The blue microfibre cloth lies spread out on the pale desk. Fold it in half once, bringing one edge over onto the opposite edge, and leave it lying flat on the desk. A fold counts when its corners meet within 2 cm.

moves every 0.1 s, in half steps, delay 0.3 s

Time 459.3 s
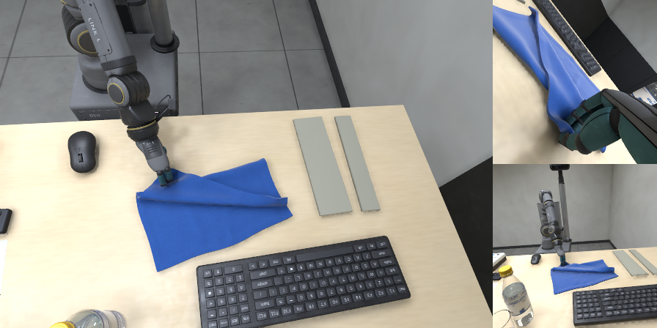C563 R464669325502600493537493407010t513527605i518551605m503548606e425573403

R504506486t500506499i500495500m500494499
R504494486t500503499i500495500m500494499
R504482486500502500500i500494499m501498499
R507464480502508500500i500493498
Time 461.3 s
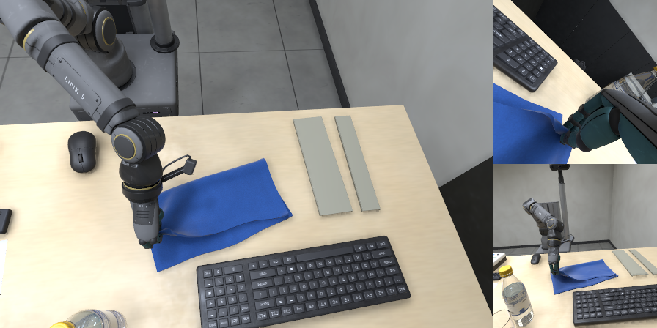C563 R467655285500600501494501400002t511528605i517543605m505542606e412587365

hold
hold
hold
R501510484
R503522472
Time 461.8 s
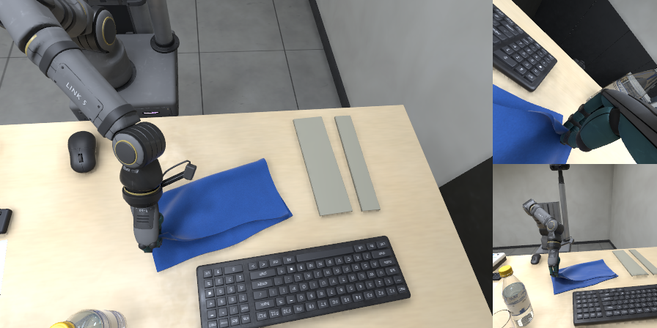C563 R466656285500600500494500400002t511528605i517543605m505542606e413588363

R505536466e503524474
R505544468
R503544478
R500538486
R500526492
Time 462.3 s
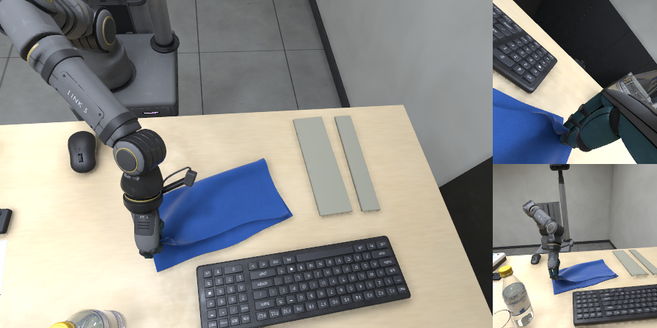C563 R467659281500600500494500400002t511528605i517543605m505542606e413591361

hold
hold
hold
hold
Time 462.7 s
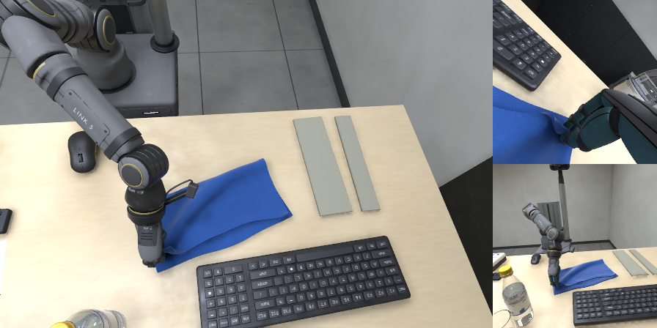C563 R467665279500600500494500400002t511528605i517543605m505542606e414594357

R498502496t502514496i500496498m499497498
R498502494t501493501i501516503m498518503
R496502492t501470500i501536502m498537502
R498502490t501462498i500539499m499544498
R498502490t501470497i499530496
R498502490
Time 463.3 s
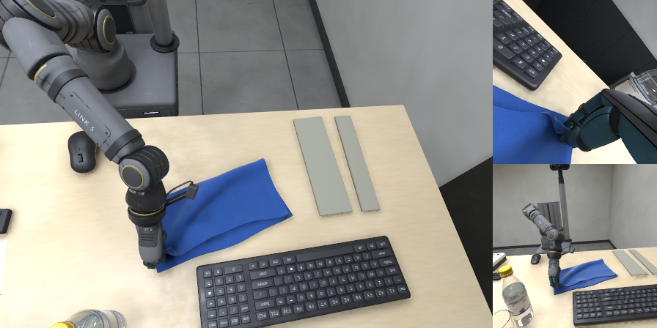C563 R467665279500600500494500400005t512528605i518546606m504546607e414595357

R496502490
R496498490i500503499
R496484490
R498466492500498500500
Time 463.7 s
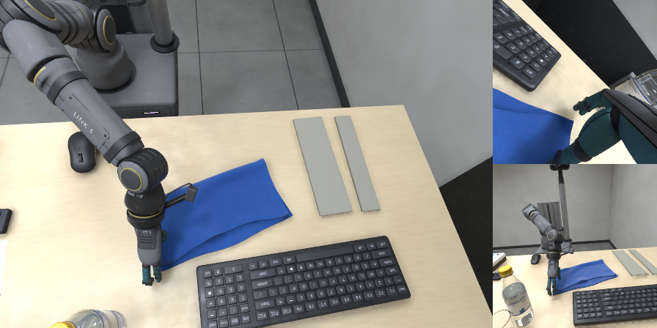C563 R467666277500600500494500400081t513491604i518586605m503588606e414595357

R496442496500490500500
R494422500500482500500
R492408508500470500500e463468531
R490400514500462500500e453468534
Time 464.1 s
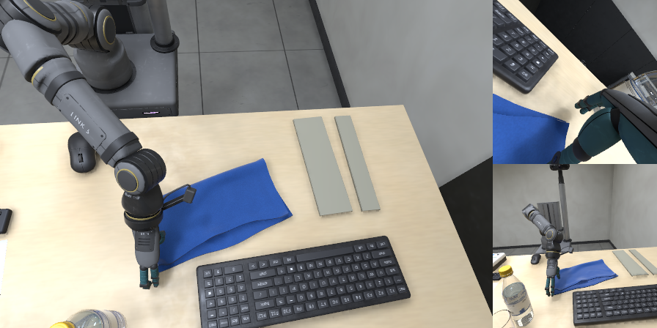C563 R466663276500600500494500400081t513490603i517589604m503590605e414595357

R487400524500454500500
R485400529500452500500
R485402535502450500500
R485404541502452500500
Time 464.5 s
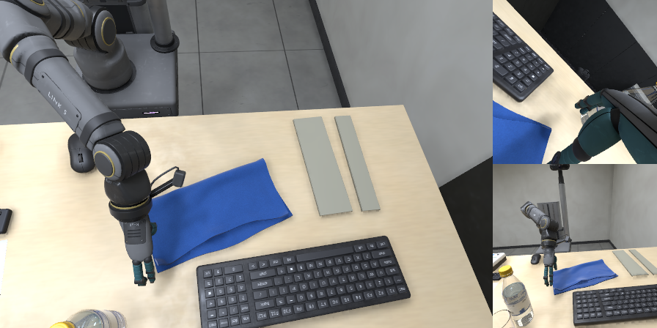C563 R465649278500600500508500400081t513490603i517589604m503590605e409591360

R484408545502452498500
R484414547500454498500e453490532
R484428543502460500500e459496525
R487444536502468500500
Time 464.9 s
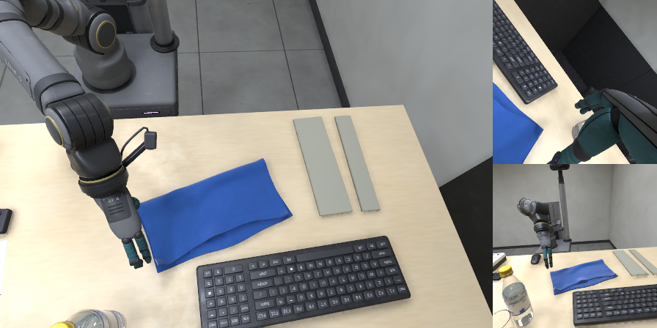C563 R463633283500600500535500406081t513490603i517589604m503590605e401587366

R491466522502480500500
hold
R500496500
hold
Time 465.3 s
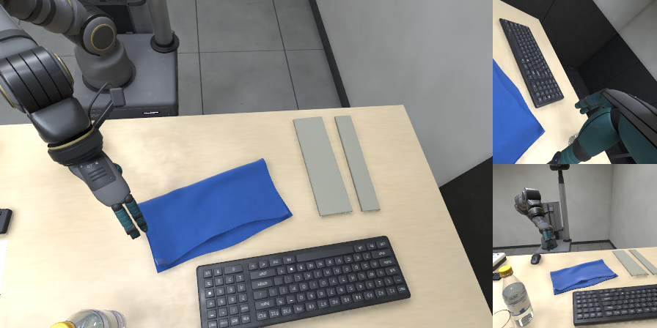C563 R460620291500600500556500417081t513490603i517589604m503590605e395586370

hold
hold
R518506499t500504501i500495501m500495500
R540512503500498500500
R566518508500494500500t500507501i500495501m500495500
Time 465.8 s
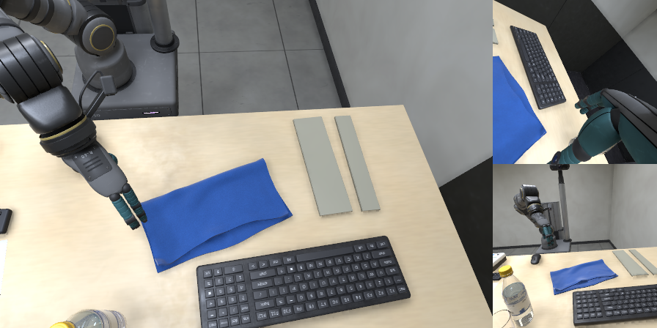C563 R460617293500600500560500420081t513490603i517589604m503590605e394587370

R584524511500490500500t500506500i500495500m500495500
R596532513500488500500t500505500i500495500m500495500
R602538514500488500500t499504500i500496500m500495500
R604542514500486500500t499505500i500496500m500495500e545514472
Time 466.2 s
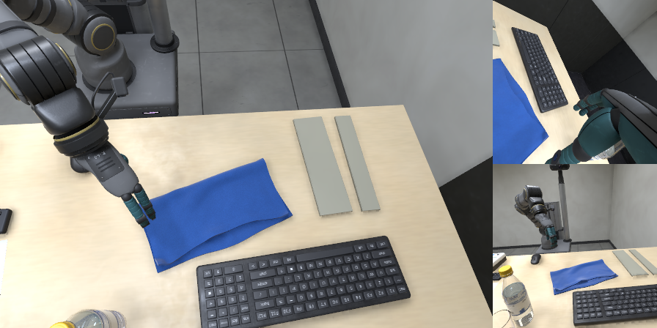C563 R465619294500600500561500420077t513495605i517584605m503585605e396586369

R602544514500486498500t500505500i500496500m500495500e547518470
R602548514500486498500t500504500i500496500m500495500e549522470
R600552514500486498500t500504500i500496500m500495500
R600554514500486500500t500504500i500496500m500495500
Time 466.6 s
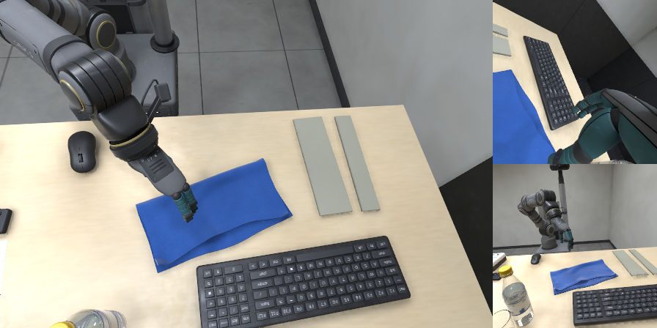C563 R481624296499600500566501425065t513501605i517578606m503579605e404588365

R598558513500486500500t500504500i500496500m500495500
R596562513500486500500t500504500i500496500m500495500
R594564513500486498500t500504500i500496500m500495500
R590568513498486498500t500504500i501495500m500495500
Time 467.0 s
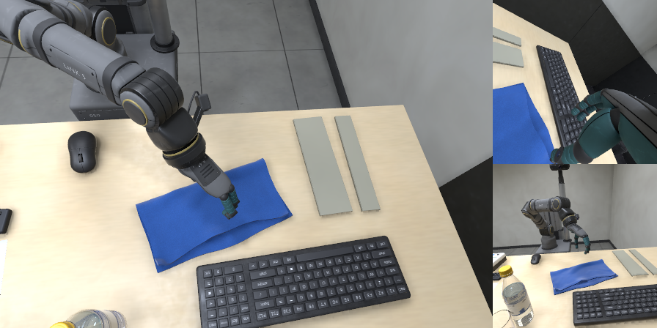C563 R498632299500600501572501430054t513506605i517573605m503573605e414593359

R588570511498486498500t500504500i501495500m500495500
R582570511498486500500t500504500i500495500m500495500
R576568511500486500500t500504500i500495500m500495500
R564566508t500504500i500495500m500495500e546542494
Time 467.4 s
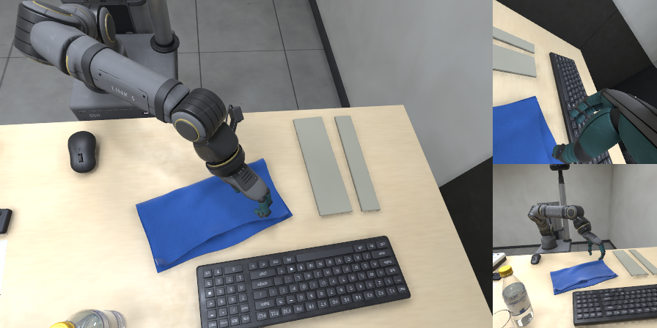C563 R513642301500600501577501436044t513511605i517567605m503566605e424599355

R552562506500494500500t500504500i500494500m500495500e538538495
R538556503t500504500i500494500m500495500
R528550501500498498500t500505500i500494500m500495500
R518544501t500505500i500494500m500495500
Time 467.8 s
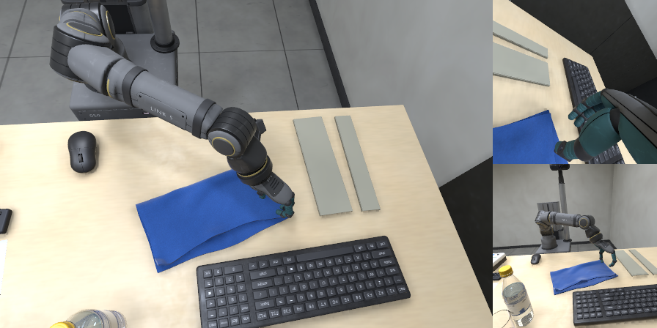C563 R526654304499600500582501443033t513515605i518561606m503560605e435607353

R510536496t500505500i500494500m500495500
R508530496t500505500i500494500m500495500
R508524494t500505500m500495500
R508520494t500505500
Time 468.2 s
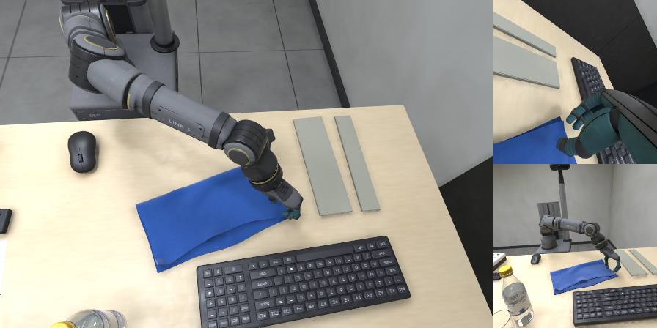C563 R532662304500600500583500444021t513520605i518554606m503554605e439612352

R506518494t500505500
R506516494t500502500i500498500
R504512494t500505498i500494498m500497499
Rt501509497i499492498m500496499
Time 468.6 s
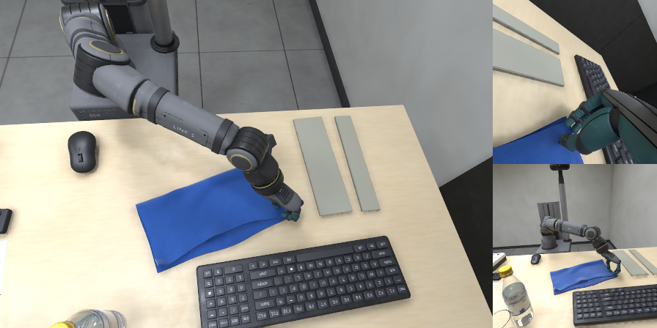C563 R533666304500600500583500444010t513526605i518548606m503548605e441614352

hold
hold
Rt500502500i500498499
Rt500501500i500499499
